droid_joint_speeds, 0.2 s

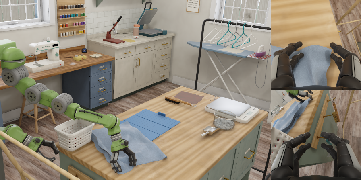R joints -51 -46 80 60 -4 -45 155, 444 180 936, 66 53 -53, 28 -83 -48, 28, tips 19 -22 146, 18 22 147, -18 22 147, -18 -22 147. L joints 20 56 12 18 38 -68 70, 791 385 925, 54 -10 -84, -21 -98 -2, 76, tips 18 46 147, 18 -46 147, -18 -44 147, -18 53 146. Torso joints 729. Camera 1706 -711 1924, -58 73 -36, 77 64 5

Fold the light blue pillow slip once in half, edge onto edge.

[0.00, 0.00, 0.00, 0.00, 0.00, 0.00, 0.00, 0.78, 0.000, 0.000, 0.000, 0.000, 0.000, 0.000, 0.000, 0.000, 0.000, 0.000, 0.000, 0.000, 0.03, 0.04, -0.05, -0.01, 0.04, 0.04, -0.06, 0.40, 0.000, 0.000, 0.000, 0.000, 0.000, 0.000, 0.000, 0.000, 0.000, 0.000, -0.021, -0.001, 0.000]
